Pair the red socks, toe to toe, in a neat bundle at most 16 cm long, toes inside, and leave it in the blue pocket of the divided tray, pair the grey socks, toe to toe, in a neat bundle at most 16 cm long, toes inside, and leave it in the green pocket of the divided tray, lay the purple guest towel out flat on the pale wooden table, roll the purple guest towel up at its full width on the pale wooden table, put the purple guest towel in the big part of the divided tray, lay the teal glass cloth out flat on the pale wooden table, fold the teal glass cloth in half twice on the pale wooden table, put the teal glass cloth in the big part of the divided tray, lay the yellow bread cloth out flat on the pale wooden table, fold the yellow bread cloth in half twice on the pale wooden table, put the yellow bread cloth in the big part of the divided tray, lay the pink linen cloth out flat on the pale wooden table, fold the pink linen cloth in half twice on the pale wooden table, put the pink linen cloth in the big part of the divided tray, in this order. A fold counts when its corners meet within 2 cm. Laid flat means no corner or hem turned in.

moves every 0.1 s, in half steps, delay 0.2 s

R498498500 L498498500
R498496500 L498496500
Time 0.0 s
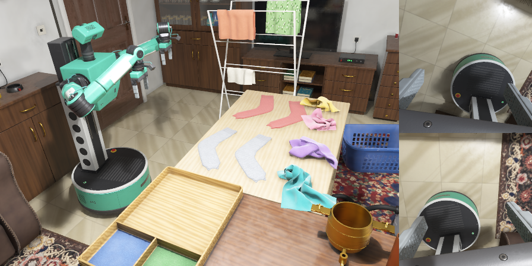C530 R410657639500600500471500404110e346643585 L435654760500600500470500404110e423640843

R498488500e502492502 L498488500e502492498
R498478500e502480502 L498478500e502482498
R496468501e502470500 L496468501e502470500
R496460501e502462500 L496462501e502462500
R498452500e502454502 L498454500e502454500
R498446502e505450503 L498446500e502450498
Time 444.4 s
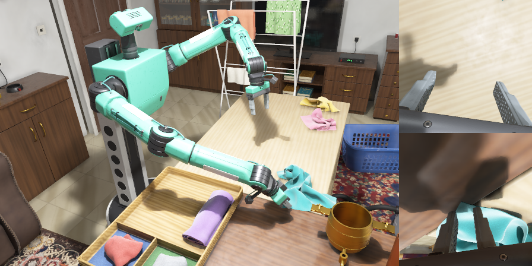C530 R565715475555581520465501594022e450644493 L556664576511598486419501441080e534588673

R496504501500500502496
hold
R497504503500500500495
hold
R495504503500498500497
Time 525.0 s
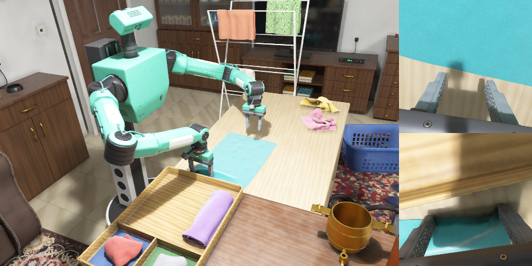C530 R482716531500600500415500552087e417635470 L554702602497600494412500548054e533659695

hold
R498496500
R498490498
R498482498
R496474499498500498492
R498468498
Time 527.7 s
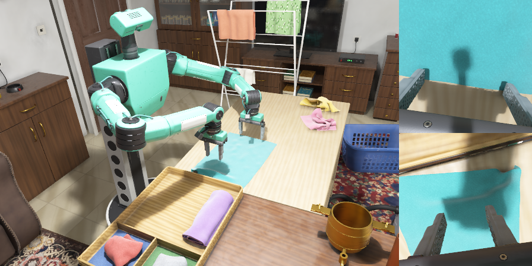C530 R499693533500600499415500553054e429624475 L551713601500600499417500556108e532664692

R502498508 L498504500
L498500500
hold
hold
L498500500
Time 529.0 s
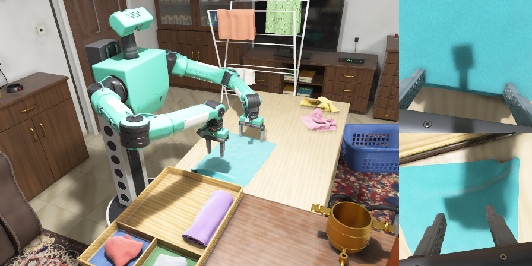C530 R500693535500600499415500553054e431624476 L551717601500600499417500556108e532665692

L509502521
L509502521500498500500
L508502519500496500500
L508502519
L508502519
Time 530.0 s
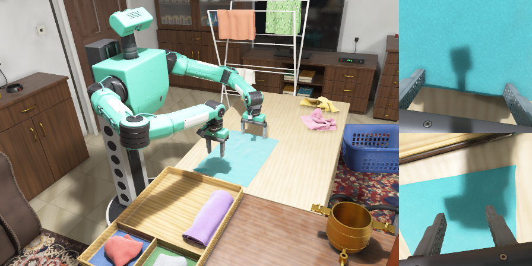C530 R500693535500600500415500553054e431624476 L555717609500600500415500552108e530663699

L508500519
L508500519
L508500519502498500500
L508500519
L508502519500496500500
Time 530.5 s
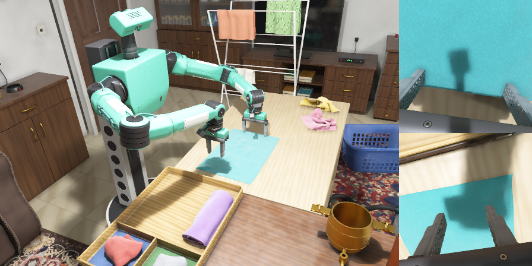C530 R500693535500600500415500553054e431624476 L558717613500600500414500551108e530662702

L508500519
L508500519
L505502515502498500500
hold
hold
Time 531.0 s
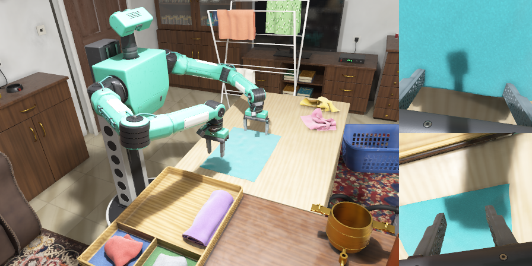C530 R500693536500600499415500553054e431624476 L560717618500600500413500549108e529662705

L498500502500500500500
hold
R500500500 L498498502500500500497
R504500499500498500500 L498494500500500500496
R509500496 L500486500
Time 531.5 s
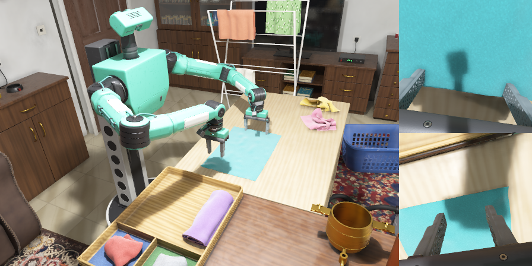C530 R500693535500600499415500553054e431624476 L561717618500600500413500549107e529662706

R513500495502498500500 L500476498
R517502494502496500500 L498466498498500500492
R517504492502496498500 L498460498496500501500
R519504494502496498500 L498454498495500503483
R521502493503498497500 L498450498495500503500
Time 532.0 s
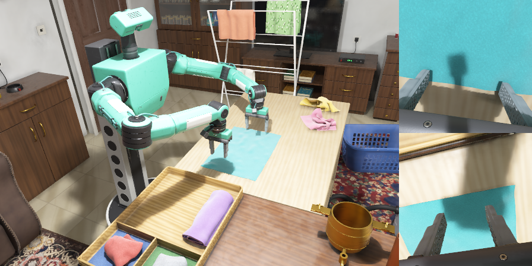C530 R504694534500600501414500551054e432624477 L561711618500600499413500549096e529659706

R523502493503498497500 L498444498493500504483
R523502491503496497500 L500436498491498504500
R519502492503496497500 L498438498493500506492
R515502493503498497500 L496450501495500503500
R509502496 L497466503497500503500
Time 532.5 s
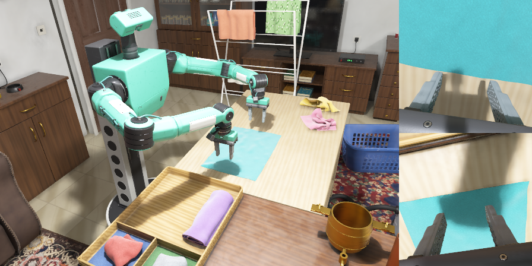C530 R510695532502600504412500548054e434626478 L561696618496600492412500548055e530655708

L498482502
R500498500
hold
hold
hold
hold
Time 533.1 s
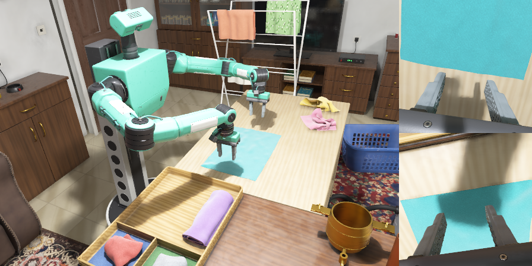C530 R512695532503600504412500548054e434627478 L561692618495599491412500548055e531654708

R496498499
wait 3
R498512502 L496516501502500498500
R501530506498500500500 L497536503503500497500
R502548510497500503500 L498558502505500497500
R502556510495500503500 L500566502507500494500
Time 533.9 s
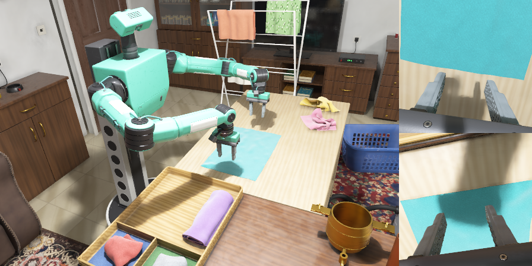C530 R512697532503600504412500548054e435628478 L560695618495600492412500548055e530655709

R502554510 L498562502509500494500
R499546506496500501500 L498550502509500494500
R497536503496500501500 L498540502507500496500
R496532501 L500534502503500497500
R500524500 L500528502
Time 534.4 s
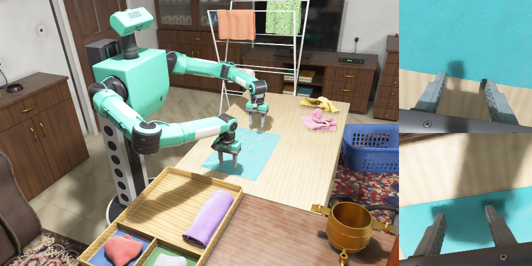C530 R513710534500600501412500548054e439634482 L561710619499600498412500548055e529660707

R500518500 L498522500
R498510500 L496512501
R496506499 L496504501
hold
hold
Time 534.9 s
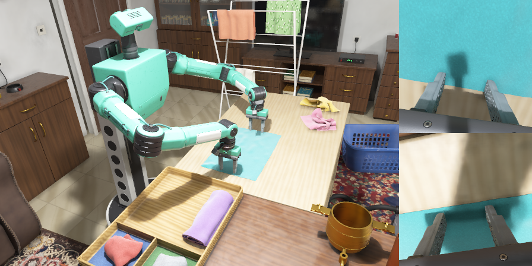C530 R513715534500600500412500548054e439637482 L561716619500600499412500548055e528662707

hold
R498500500
R498502500 L498502500
R498504500 L498504500
R498504500 L498506500
R498506500 L498504498
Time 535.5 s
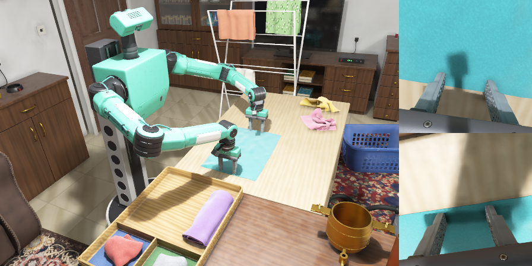C530 R513716534500600500412500548054e439637482 L561717619500600499412500548054e528662707

L498506498
hold
L498504498
R498506500500500500492 L498504498500500500492
hold
R498504500
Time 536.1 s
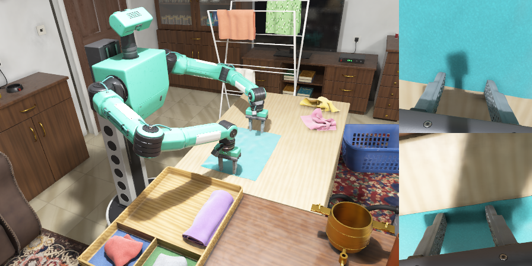C530 R513716534500600500412500548054e439637482 L561717619500600499412500548054e528662706

R498504500500500500503 L498504500
R498504500500500500497 L498504500500500500496
hold
hold
R498504500500500500492
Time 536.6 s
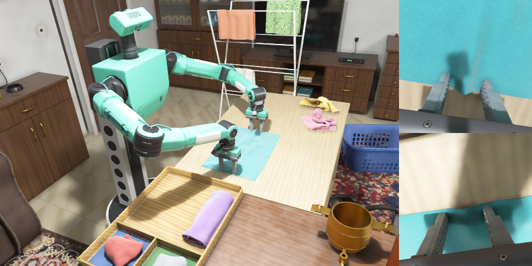C530 R513716534500600500412500548049e439637482 L561717619500600499412500548043e528662706

hold
R498506498500500500503
R498506500500500500497 L498504500500500500495
hold
R498504500
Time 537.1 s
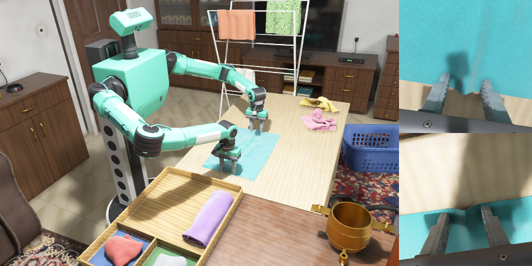C530 R513716534500600500412500548044e440637482 L561717619500600499412500548040e528662707

hold
R498504498500500500493 L498504500500500500494
hold
R498506498500500500503
hold
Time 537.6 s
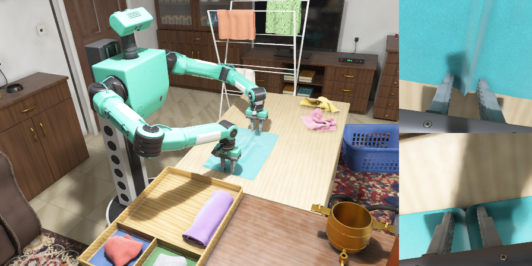C530 R513716534500600500412500548032e440637482 L561717619500600499412500548032e528662707

R496504501500500500492 L498504500500500500496
hold
hold
R498506498500500500503 L498506500
R498506498500500500497 L498504500502500500494
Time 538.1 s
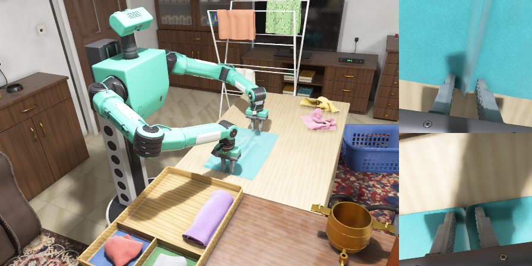C530 R513716534500600500412501548027e439637482 L561717619500600499412500548029e528662707

hold
R498504498
hold
R498504498500500500494 L498506500500502500496
hold
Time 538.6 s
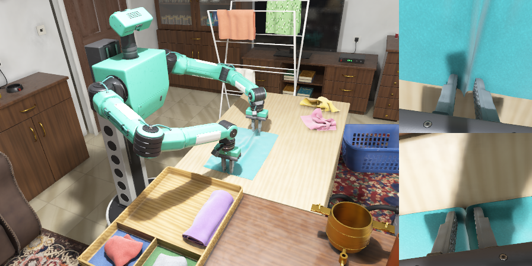C530 R513716534500600500412500548024e439637482 L561717619500600500412500548023e528662706

R498506500 L498504500500500500500
hold
R498504500500500502495 L498504500500500500494
hold
R498506498500500500500
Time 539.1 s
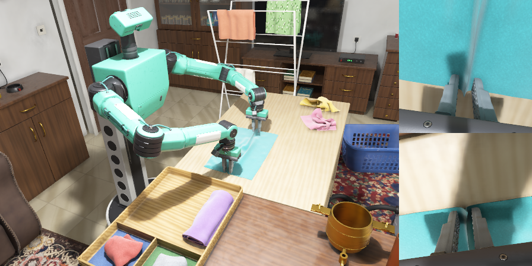C530 R513716534500600500412500548014e440637482 L561717619500600499412500548013e528662706

hold
R496504501500500500495 L498506498500500500496
hold
L498504500
R498506498500500500503
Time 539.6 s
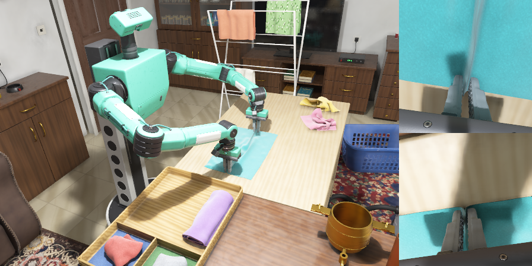C530 R513716534500600500412500548007e439637482 L561717619500600499412500548009e528662706

R498506498500500500497 L498504500500500500497
R498504500500500500496
L498504500500500500504
R498506500500500500504
R498506500500500500495 L498504500500500500495
